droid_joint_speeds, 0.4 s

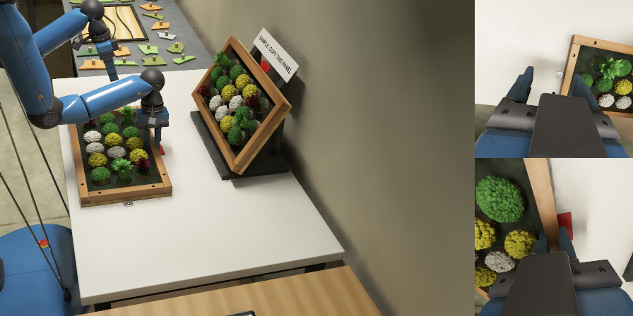R joints -15 6 96 0 -102 -75, 461 -115 28, 0 0 -100, 100 0 0, 22. L joints -8 -11 135 0 -110 8, 378 176 146, 23 -3 -97, 0 -100 3, 72. Torso joints 735. Base. Camera 172 -1651 1027, 29 78 -55, 95 -30 8

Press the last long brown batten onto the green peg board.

[0.01, -0.01, -0.03, 0.00, 0.03, -0.01, 0.90, 0.00, 0.01, -0.01, 0.00, -0.01, 0.00, 0.24, -0.001, 0.000, 0.000, 0.000]
